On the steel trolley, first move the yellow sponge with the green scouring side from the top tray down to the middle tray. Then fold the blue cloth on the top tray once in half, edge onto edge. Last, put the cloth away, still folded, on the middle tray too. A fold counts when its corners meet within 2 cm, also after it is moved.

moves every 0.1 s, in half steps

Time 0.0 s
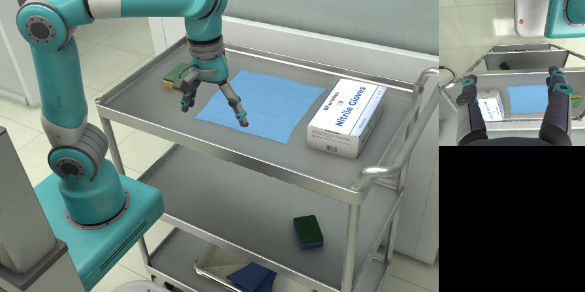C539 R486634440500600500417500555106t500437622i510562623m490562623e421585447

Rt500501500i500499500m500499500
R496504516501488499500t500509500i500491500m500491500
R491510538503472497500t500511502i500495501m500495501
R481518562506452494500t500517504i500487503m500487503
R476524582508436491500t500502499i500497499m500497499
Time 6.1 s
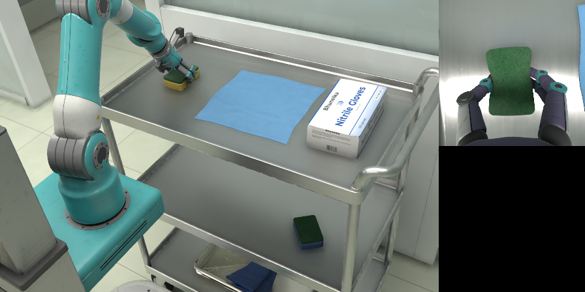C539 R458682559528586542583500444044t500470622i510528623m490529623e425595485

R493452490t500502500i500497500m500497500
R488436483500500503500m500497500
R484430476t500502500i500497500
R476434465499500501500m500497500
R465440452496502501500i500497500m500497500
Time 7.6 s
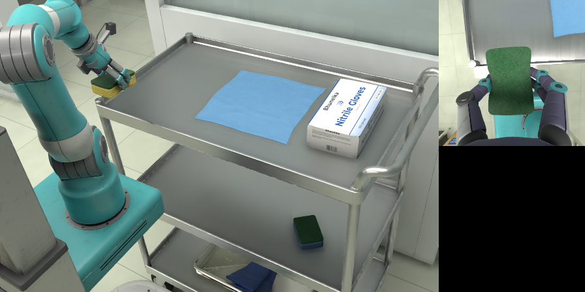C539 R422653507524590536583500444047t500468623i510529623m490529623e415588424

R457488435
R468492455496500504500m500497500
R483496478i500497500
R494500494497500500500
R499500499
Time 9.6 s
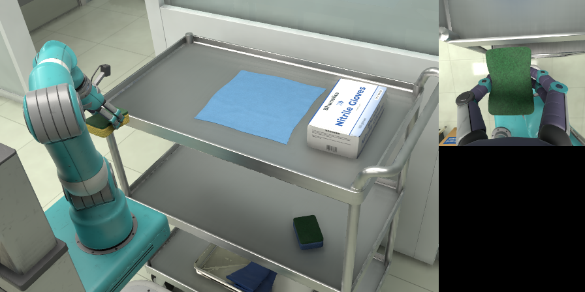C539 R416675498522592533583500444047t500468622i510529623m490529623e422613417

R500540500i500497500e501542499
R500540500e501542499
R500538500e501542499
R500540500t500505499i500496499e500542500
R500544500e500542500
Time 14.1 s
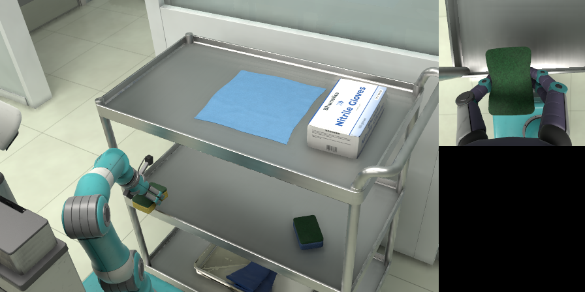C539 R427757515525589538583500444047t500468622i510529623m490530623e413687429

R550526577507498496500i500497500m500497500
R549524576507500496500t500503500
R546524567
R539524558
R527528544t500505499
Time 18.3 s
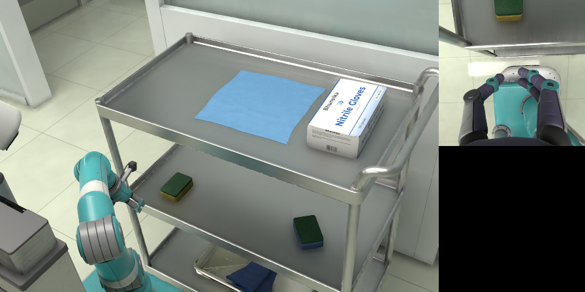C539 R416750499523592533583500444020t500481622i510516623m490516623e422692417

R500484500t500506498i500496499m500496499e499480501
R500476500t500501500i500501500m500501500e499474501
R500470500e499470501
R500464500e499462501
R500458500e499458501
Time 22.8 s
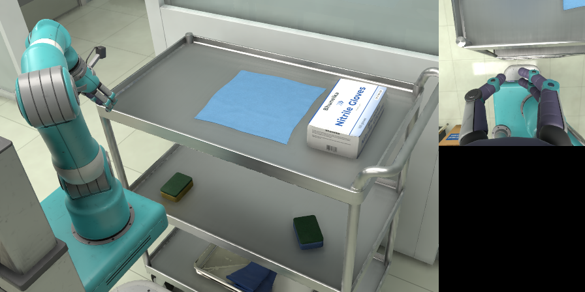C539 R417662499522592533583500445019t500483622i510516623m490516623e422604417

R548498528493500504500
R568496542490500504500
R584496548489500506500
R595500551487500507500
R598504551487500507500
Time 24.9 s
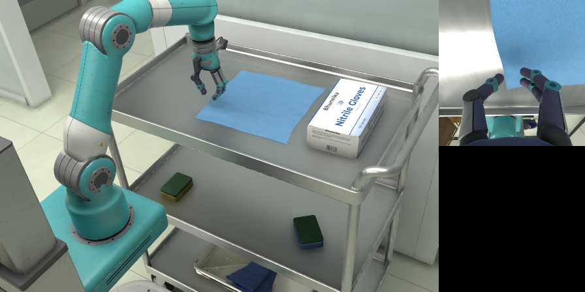C539 R478677523501600499585499447024t500480622i510519623m490519623e436606475

R492538503496496493500
R496532501499498496500
R500528500500498497500
R500526500
R500522500
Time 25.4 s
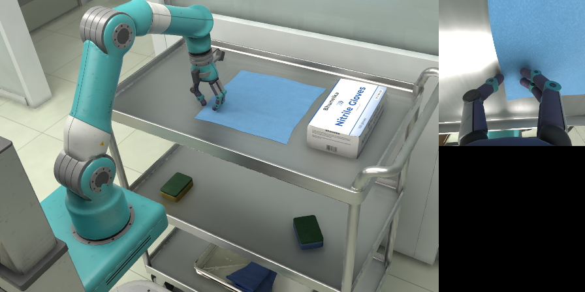C539 R477686523505600498586495449024t500481621i510519623m490519623e436606477

hold
R501510499t500497502
R500508500
R500506500
Rt500500501i500497500m500497500
Rt500504499i500494499m500494499
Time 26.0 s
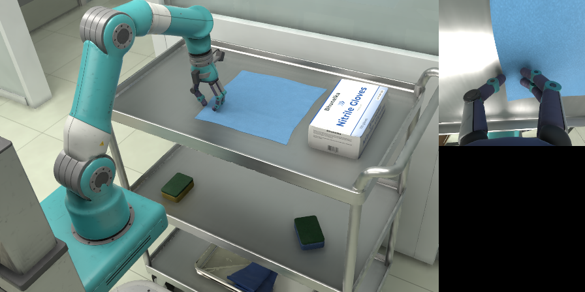C539 R477686523505600498586495449021t500483621i510519623m490519623e436607476

R501504499t500506498i500493498m500493498
R503504497499500499500t500506499
R504504499497500497500t500505499i500496499m500496499
R503504500i500497500m500497500
Rt500502500i500497500
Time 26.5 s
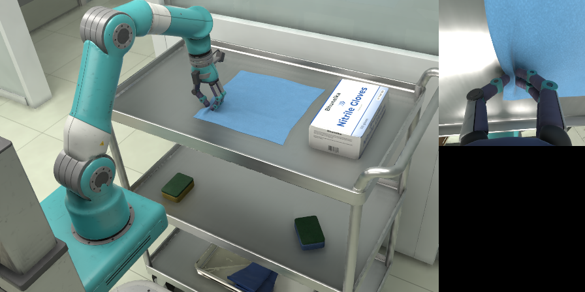C539 R478686523506600497586493449007t500490619i510512621m490512621e436607477

R504504499t500502500i500497500m500498500
R504506499t500502500m500498500
Rt500502500i500498500m500498500
R501506499
Rt500501500i500498500
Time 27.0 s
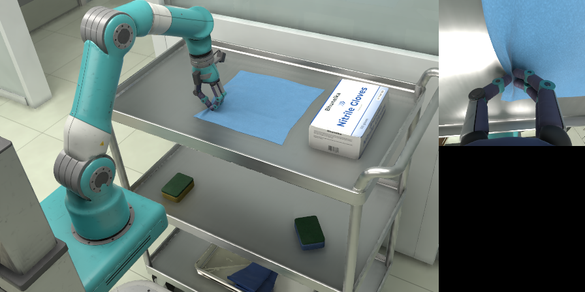C539 R478686523506600497586493449001t500493618i510509620m490508620e436607477

Rm500499501
Rt500501501
hold
Rt500502500m500499500
R493502502t500502500i500498500m500498500
R480494503500502503500
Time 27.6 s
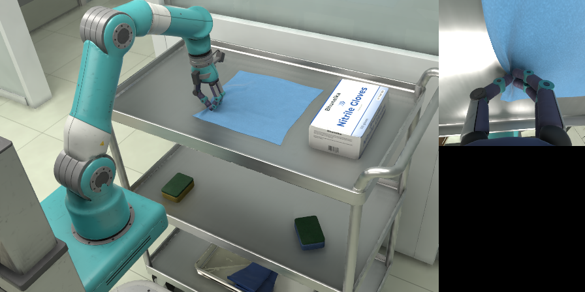C539 R477686523506600496586493449000t500494619i510508621m490508621e436607477

R462490508501504504500t500502500
R442490511504506504500i500497500m500498500
R434494514503506506500t500503500m500497500
R434498514503506506500t500503499
R444500512503504506500i500497499m500497499
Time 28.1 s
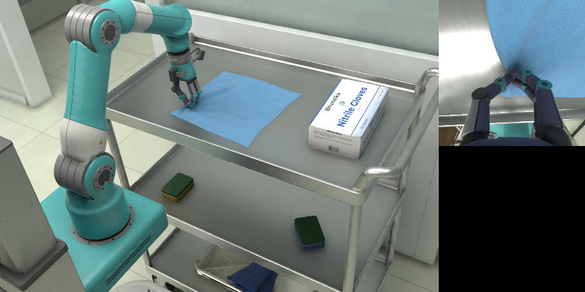C539 R461685526502600499583498444000t500495620i510506621m490506622e429604474

R456500508501504504500t500504499i500496499m500496499
R482496499504502510500
R514488486513500521500
R539484471520500531500t500505498i500496499
R552482464524502535500m500495499
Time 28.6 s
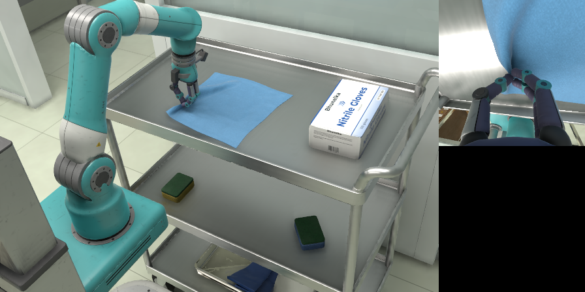C539 R462682523484598510581519444000t500495620i510506622m490506622e431603471

R558484461524500535500i500495498m500495498
R560488461522500532500
R560492461522500529500
R558494461520500528500
R556494460519500527500
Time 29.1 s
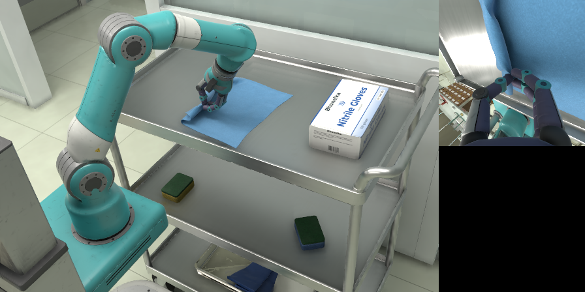C539 R478678512457585530569553451000t500495621i510506622m490505622e446607467

R558494461519500529500
R552494464517498525500
R542496471514498520500
R525498483509500514500
R510500493
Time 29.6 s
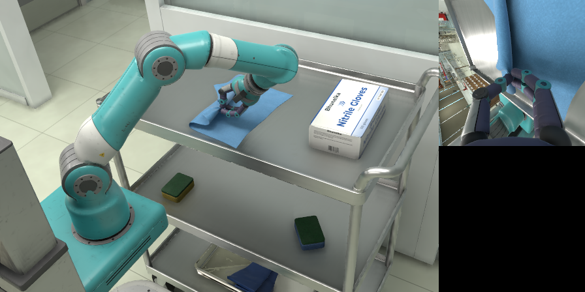C539 R488677505442570540558571459000t500495621i510506622m490505622e461617463

R501500499
hold
hold
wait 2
R513500484500502500500
R524502467500506500500
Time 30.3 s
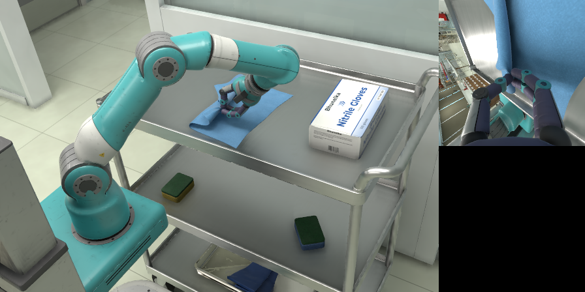C539 R489677504442571540558571459000t500495621i510506622m490505622e462617463

R532506459500506500500
R536510457501504499500
R535512461501504499500
R531514469
R529516476
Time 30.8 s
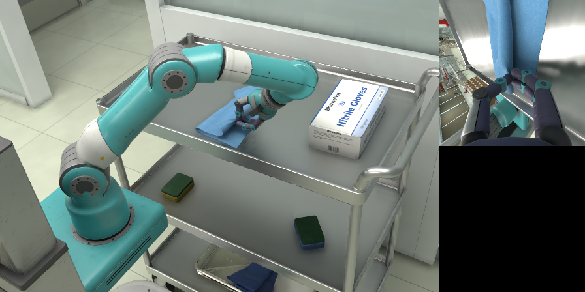C539 R498680493444571544556571457000t500495621i510506622m490505622e467622458

R527516481
R514510489
hold
R500500500
hold
hold
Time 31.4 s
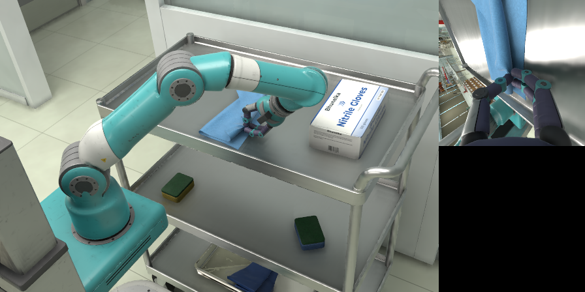C539 R502682490444571543556571457000t500495621i510506622m490505622e470625456

Rt500501499i500499499m500499499
Rt500493501i500506501m500506501
Rt500488501i500511501m500511501
Rt500488501i500511501m500511501
Rt500492501
hold
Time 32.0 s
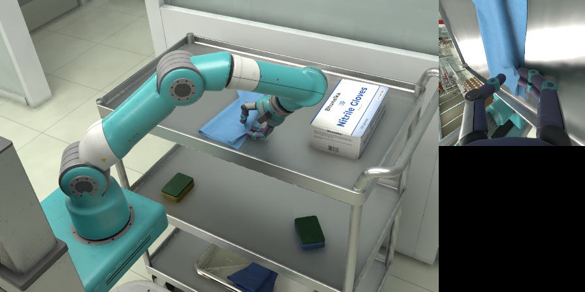C539 R502682490444571543556571457019t500483622i510516623m490516623e470625457

hold
R501496499499500499500
R508480494490500487500
R514462491480500475500
R497454503468498461500
R475454523461498451500
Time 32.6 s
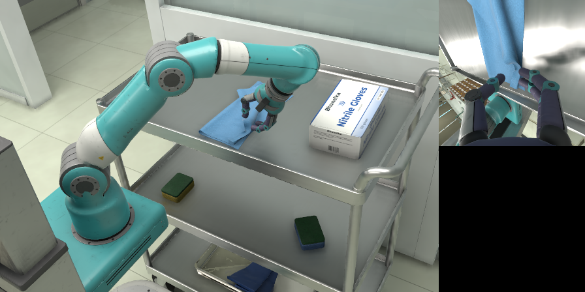C539 R503675489458585532568553448020t500482622i510517623m490517623e463617458

R460460550463500450500
R458472574465502455500t500498500i500502500m500502500
R473488591476502468500
R486502601487502482500
R493510602491504489500
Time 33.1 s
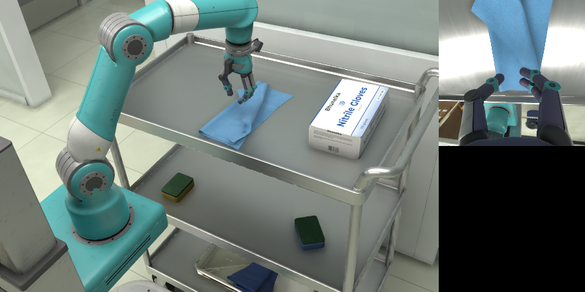C539 R496670510491599507578511439023t500481622i510519623m490519623e446608470

R494510600493504490500
R496508599494502492500
R496510593494502492500
R495508574496502493500
R496504552499502496500
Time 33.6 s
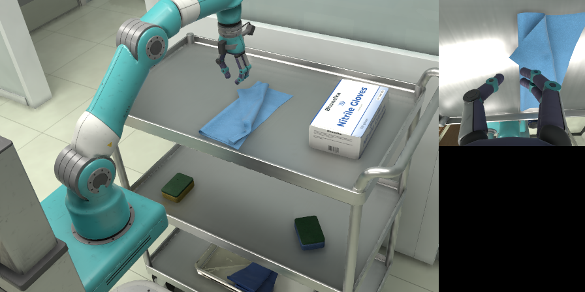C539 R494672535499600500577500437024t500480622i510519623m490519623e450620487

R500502525
R500502508
R500500500
hold
hold
hold
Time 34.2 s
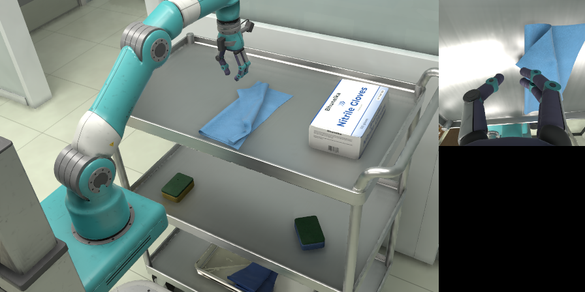C539 R494673538500600500577500436024t500480622i510519623m490519623e450622489

R503506500494496489500
R503514500487492479500
R500516500483492475500
R503514500483492475500
R503516500483492475500
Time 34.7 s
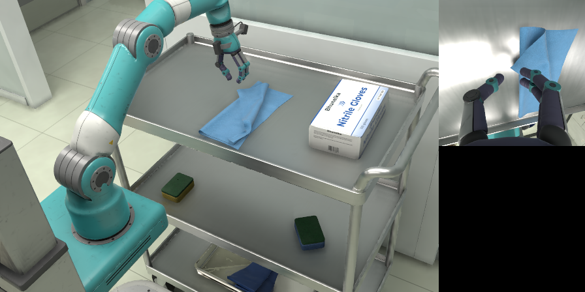C539 R495676538517598489579480442024t500480622i510519623m490519623e446621491

R501518499483492475500
R501520499480492475500
R503522497481494476500
R504526499486496480500
R504524499490498485500t500502500i500498500m500498500
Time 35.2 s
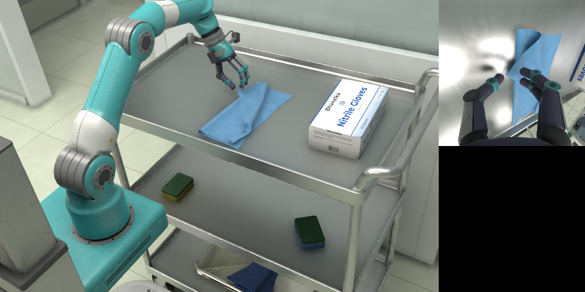C539 R497682537539589475575454452024t500480622i510519623m490519623e441621495

R507516496494500492500t500503499
R511506494t500503500i500497500m500497500
R511498491i500499500m500499500
R510494493t500505499i500497499m500497499
R510494493t500504500i500496500m500496500
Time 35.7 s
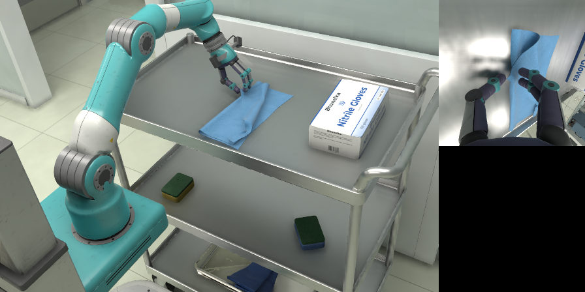C539 R499683535542587473573450454018t500484622i510517623m490516623e442622495

R510494496
R506496497t500499500i500501500m500501500
Rt500503499i500498499m500498499
Rt500500501i500498500m500499500
Rt500503500i500498500m500498500
Rt500501501i500499501m500499501
